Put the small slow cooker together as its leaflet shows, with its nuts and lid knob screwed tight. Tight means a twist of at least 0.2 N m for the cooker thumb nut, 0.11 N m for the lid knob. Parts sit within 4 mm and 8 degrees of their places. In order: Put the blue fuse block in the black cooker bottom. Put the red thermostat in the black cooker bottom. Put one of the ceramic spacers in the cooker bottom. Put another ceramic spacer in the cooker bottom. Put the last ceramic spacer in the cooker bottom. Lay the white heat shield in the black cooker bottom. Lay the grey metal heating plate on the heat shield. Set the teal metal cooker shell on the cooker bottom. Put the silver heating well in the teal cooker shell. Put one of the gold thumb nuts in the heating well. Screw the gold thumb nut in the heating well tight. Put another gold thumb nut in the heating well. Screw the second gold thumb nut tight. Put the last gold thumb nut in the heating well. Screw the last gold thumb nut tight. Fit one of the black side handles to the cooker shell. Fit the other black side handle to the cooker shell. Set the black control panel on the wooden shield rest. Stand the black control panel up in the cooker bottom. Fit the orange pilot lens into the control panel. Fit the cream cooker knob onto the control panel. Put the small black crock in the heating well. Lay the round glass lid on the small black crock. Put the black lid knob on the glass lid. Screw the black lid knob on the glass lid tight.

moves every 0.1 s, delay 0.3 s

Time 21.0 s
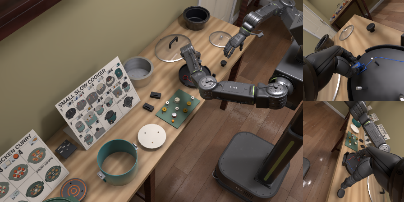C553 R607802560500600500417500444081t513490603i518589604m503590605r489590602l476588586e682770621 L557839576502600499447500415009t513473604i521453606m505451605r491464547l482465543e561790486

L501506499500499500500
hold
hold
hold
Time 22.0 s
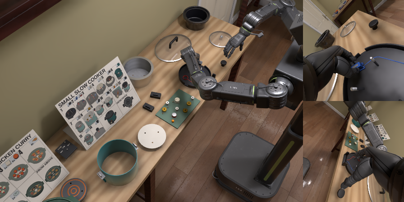C553 R607802560500600500417500444081t513490603i518589604m503590605r489590602l476588586e682770621 L557843576503600499452500412009t513473604i521453606m505451605r491464547l482465543e561791486

L500507499
hold
hold
Li499511495m500506498
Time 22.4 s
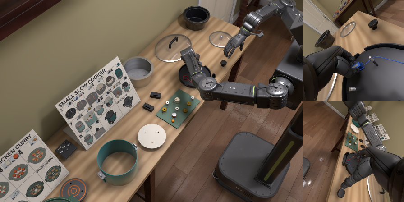C553 R607802560500600500417500444081t513490603i518589604m503590605r489590602l476588586e682770621 L557844576504600500452501413009t513473604i518452606m505451605r491464547l482465543e561792486

hold
hold
L500500499
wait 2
Lt503481493m500505498
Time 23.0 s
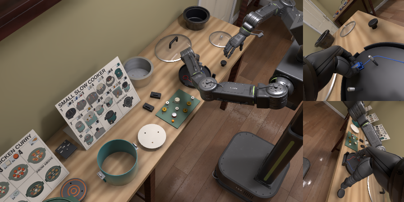C553 R607802560500600500417500444081t513490603i518589604m503590605r489590602l476588586e682770621 L557844576504600500452502413009t513474604i519453605m505451604r491464547l482465543e561792486

L500499499
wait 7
Lt502485495i499509497m500504499
Lt501494499i500504499m500502500
Lt500501500i500499500m500499500
Lt500501500m500499500
Lt500502500i499498500m500498500
Lt500502500i499498500m500497500
Lt500505500i500494500m500494500r500500501l500500501
Lt500505500i501492500m500493500r500501504l500502502
Lt500503500r500501503l501503503
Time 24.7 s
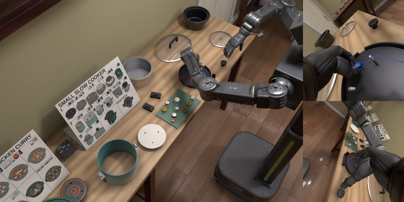C553 R607802560500600500417500444081t513490603i518589604m503590605r489590602l476588586e682770621 L557844576504600500452501412014t513476605i518450606m506449605r491464547l482465543e561792486

Lr500502505l500501503
Lr500500503l500500502
Lr500499503l500500501
Lr500500502l501500501
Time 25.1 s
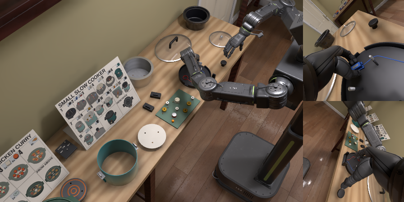C553 R607802560500600500417500444081t513490603i518589604m503590605r489590602l476588586e682770621 L557844576504600500452501412026t513480605i519442606m506442605r491465551l482467546e561792486

Lr500500502l501500501
Ll500500501
Lr500500501l500500501
L501498499r500501501l500500501
L501488498l500500501
L500475495500499500500l500500501
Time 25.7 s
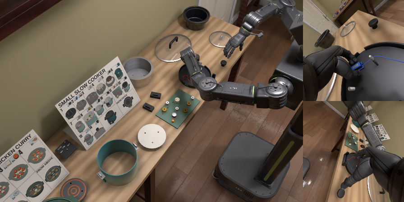C553 R607802560500600500417500444081t513490603i518589604m503590605r489590602l476588586e682770621 L557844576504600500452501412026t513480605i519442606m506442605r492465555l482467548e561792486

L494463483500493501500l500500501
L487458468500487501500
L481463453500481501500
L479474444500477500500l501500501e485481436
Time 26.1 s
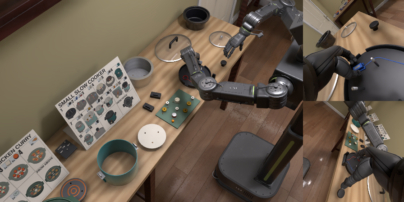C553 R607802561500600500417500444081t513490603i518589604m503590605r489590602l476588586e682770621 L556837574503600500455501411026t513480605i519442606m506442605r492466555l482467549e560789484

L479486441500475500500
L480496441500474499500
L481502442499474499500
L482506442499474500500
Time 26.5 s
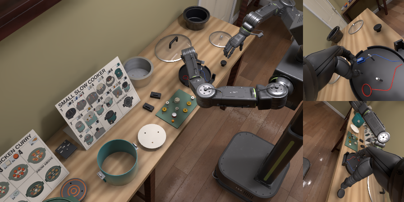C553 R607802560500600500417500444081t513490603i518589604m503590605r489590602l476588586e682770621 L550829560502600501474501403026t513480605i519442606m506442605r492466555l482467550e555783465

L482508440499474500500
L481508439499473500500
L480508435499473500500
L479507432499474501500e520492443
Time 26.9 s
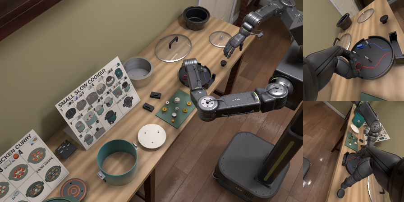C553 R607802560500600500417500444081t513490603i518589604m503590605r489590602l476588586e682770621 L544830542501600501503501400026t513480605i519442606m506442605r492466555l482467550e556781445

L478506430499475501500e523490445
L477505428499477501500
L477503428500479500500
L477502427500480500500
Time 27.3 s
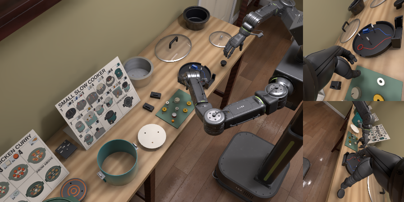C553 R607802560500600500417500444081t513490603i518589604m503590605r489590602l476588586e682770621 L537833520500600501532500405026t513480605i519442606m506442605r492466555l482467550e562779426

L476502428499482500500
L477503430499485500500
L481508442499489500500
L486511458499492501500
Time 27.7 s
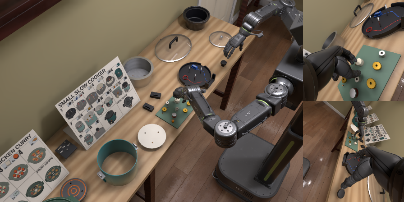C553 R607802560500600500417500444081t513490603i518589604m503590605r489590602l476588586e682770621 L529834498500600501552501415026t513480605i519442606m506442605r492466555l482467550e572776410

L492511476
hold
L500502496
hold
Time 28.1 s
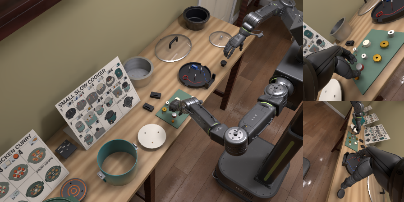C553 R607802560500600500417500444081t513490603i518589604m503590605r489590602l476588586e682770621 L524837482500600500561500421026t513480605i519442606m506442605r492466555l482467550e578774403

hold
hold
hold
hold
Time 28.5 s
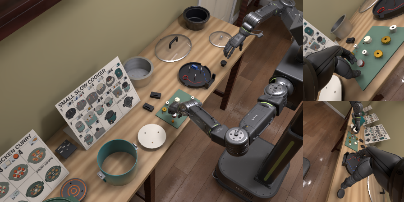C553 R607802560500600500417500444081t513490603i518589604m503590605r489590602l476588586e682770621 L524838481499600500561500421026t513480605i519442606m506442605r492466555l482467550e578774403

hold
L502499501
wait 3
L499501504t500501500i500498500m500498501
L498504508500500499500t500505500i500495500m500495501
L496507512m500495500
L495509513
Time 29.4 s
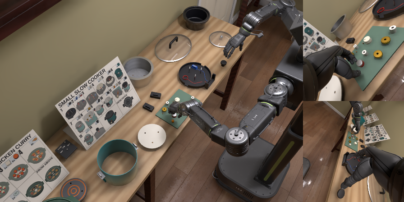C553 R607802560500600500417500444081t513490603i518589604m503590605r489590602l476588586e682770621 L524838481499600500561500421026t513480605i519442606m506441605r492466555l482467550e578774403

L496510511
L498511507
L500510504
L501510502
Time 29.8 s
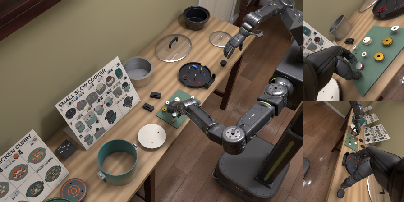C553 R607802560500600500417500444081t513490603i518589604m503590605r489590602l476588586e682770621 L522841485501600500561499421036t513485605i519437606m506436605r492466555l482467550e575776406

L501509501
L501508500
hold
hold
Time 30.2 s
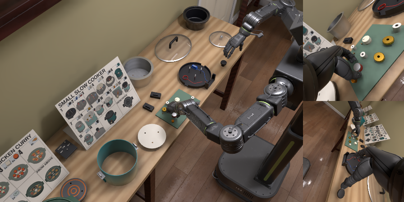C553 R607802560500600500417500444081t513490603i518589604m503590605r489590602l476588586e682770621 L522844486501600500561500421036t512485605i519437606m506436605r492466555l482467550e574777408

hold
hold
Lt500496500i500505499m500503500
Lt500494500i500507499m500508500
Lt500494500m500510500
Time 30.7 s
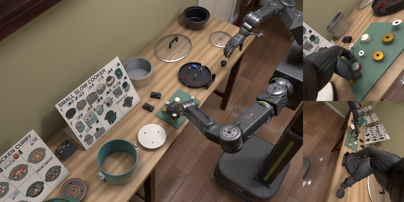C553 R607802560500600500417500444081t513490603i518589604m503590605r489590602l476588586e682770621 L522846486500600500561500421036t512485605i519437606m506436605r492466555l482467550e574777408

Lt500495500i500504500m500505500
Lt500495500i500504500m500504500
Lt500499500i500502501m500501500
Lt500495499i500501500m499504499
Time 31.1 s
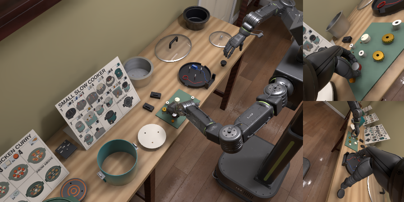C553 R607802560500600500417500444081t513490603i518589604m503590605r489590602l476588586e682770621 L522846486500600500561500421023t513480605i519444605m506444605r492466555l482467550e574777408

Lt501489497i500503499m499506498r500500497l500500498
Lt501485496i499505498m499508497
Lt501486496m500507497
Lt501485496i499507498m500509497r500500498l501500498
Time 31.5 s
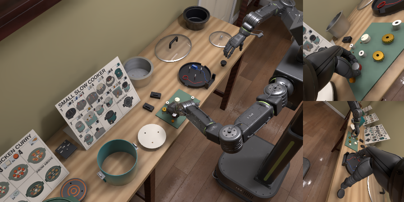C553 R607802560500600500417500444081t513490603i518589604m503590605r489590602l476588586e682770621 L522845486500600500561500421020t513478605i520445605m505445605r492466555l482467550e574777408

Lr500500498
Lr500500498l500500498
Lr500500498l500500498
hold
L501498501r500500498l500500498
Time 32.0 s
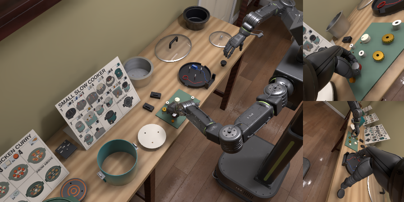C553 R607802560500600500417500444081t513490603i518589604m503590605r489590602l476588586e682770621 L522845486500600500561500421019t513477604i520446605m505446605r492466551l482467546e574777408

L502487504500501500500
L504475510501503500500
L508465525501508500500r500499499l500499499
L512463540500513500500
L515471554500518500500e477500529
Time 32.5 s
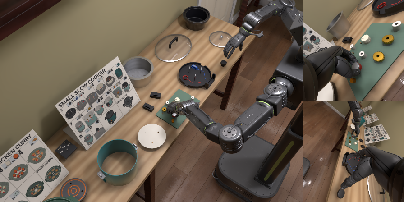C553 R607802560500600500417500444081t513490603i518589604m503590605r489590602l476588586e682770621 L522843487500600500561500420018t513477604i520446605m505446606r492466549l482467544e574777408

L518482563500521500500
L519493566500524500500t500485495r500499499l500499499
L520501567500525500500
L520505567500525501500
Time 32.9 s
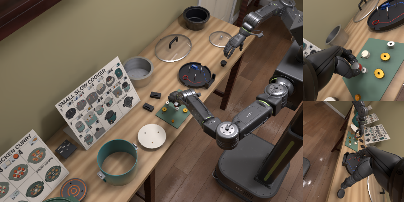C553 R607802560500600500417500444081t513490603i518589604m503590605r489590602l476588586e682770621 L525833502501600500547500412018t513477604i520446605m505446606r492466548l482466543e568777415

L521507568501525501500
L523506569501524501500e480510561
L524504570501523500500e484510563
L524503570501521500500e488508565
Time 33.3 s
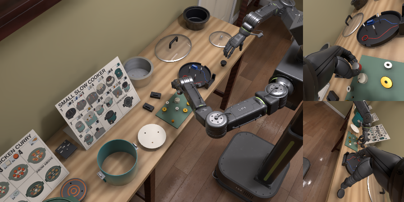C553 R607802560500600500417500444081t513490603i518589604m503590605r489590602l476588586e682770621 L531834523501600499521499402018t513477604i520446605m505446606r492465547l482465543e560780431

L524503566501518500500e492508565
L520507553500513501500
L515511536500508501500
L509510520501504501500
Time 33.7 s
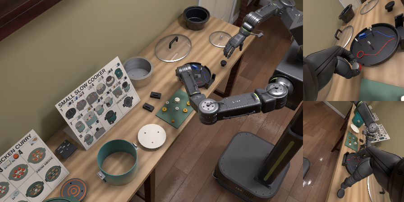C553 R607802560500600500417500444081t513490603i518589604m503590605r489590602l476588586e682770621 L539836548501600500495500400018t513477604i520446605m505446606r492465547l482465543e555783451

hold
hold
hold
hold
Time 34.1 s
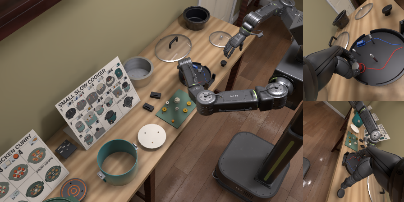C553 R607802560500600500417500444081t513490603i518589604m503590605r489590602l476588586e682770621 L542839555500600500489500401018t513477604i520446605m505446606r492465547l482465543e555785460

hold
hold
L500499498
Lt500486496m500509496r499499500
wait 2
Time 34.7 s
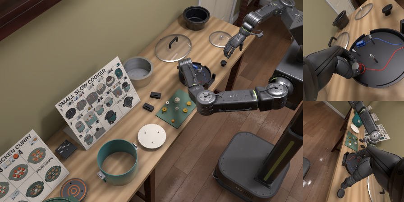C553 R607802560500600500417500444081t513490603i518589604m503590605r489590602l476588586e682770621 L542839555500600500489500401018t513477604i520446605m505446606r492465547l482465543e555785460

hold
L501500499499500501500
L502502499497500502500
L502504499497500503500
L502506499
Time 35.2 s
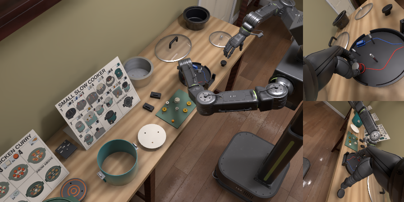C553 R607802560500600500417500444081t513490603i518589604m503590605r489590602l476588586e682770621 L541839555500600500490500401018t512477604i520446605m505446605r491464547l481465542e555785460

L502507499
L501507499
L501506499
L501506500
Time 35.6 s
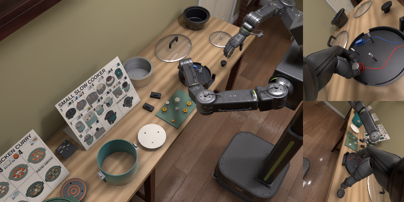C553 R607802560500600500417500444081t513490603i518589604m503590605r489590602l476588586e682770621 L542841554498600498490497401018t512477604i520446605m505446605r491464547l481465542e555785461

L501506500
L501507500
L501507499
hold
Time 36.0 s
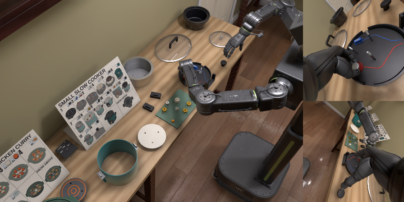C553 R607802560500600500417500444081t513490603i518589604m503590605r489590602l476588586e682770621 L542843554498600497490497401018t512477604i520446605m505446605r491464547l481465542e555786461

L500499499
hold
hold
hold
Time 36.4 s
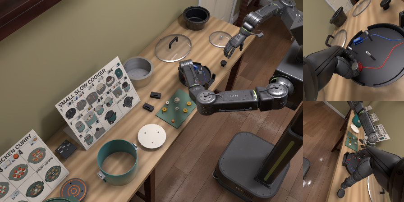C553 R607802560500600500417500444081t513490603i518589604m503590605r489590602l476588586e682770621 L542843555497600497490497401018t511477604i520446605m505445606r491464547l481465542e555786461

hold
Lt502486497m500510496
L500499499
L500497499
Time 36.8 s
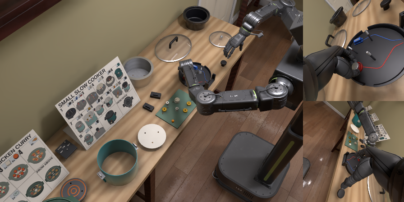C553 R607802560500600500417500444081t513490603i518589604m503590605r489590602l476588586e682770621 L542843554497600497490497401019t512477604i520446605m505445606r491464547l481465542e555786461

L501496499
hold
L501497499
hold
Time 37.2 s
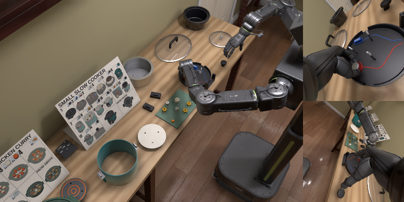C553 R607802560500600500417500444081t513490603i518589604m503590605r489590602l476588586e682770621 L542843554497600497490497401019t513478605i520446605m506446605r491464547l481465542e555786461

hold
hold
hold
L501500500
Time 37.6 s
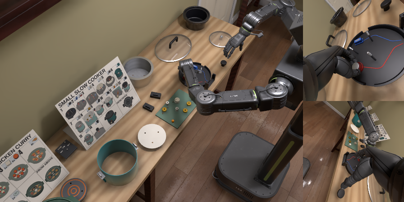C553 R607802560500600500417500444081t513490603i518589604m503590605r489590602l476588586e682770621 L542842554498600497490497401019t513478605i520446605m506446605r491464547l481465542e555786461

L501501501501500501500
L502502502502500501500
L502503501
L501505501
L501506500
L501505500
